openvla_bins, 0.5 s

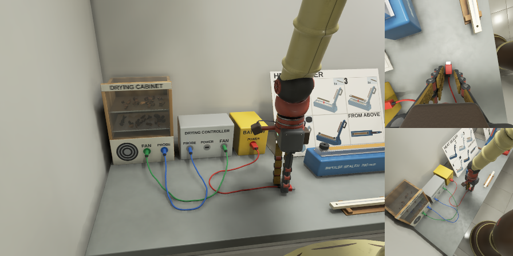R 255 150 687, 7 90 43, -11 43 -89, 28. Base. Camera 461, 0 -90 -44

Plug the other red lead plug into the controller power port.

128 131 129 128 128 128 53 128 128 128
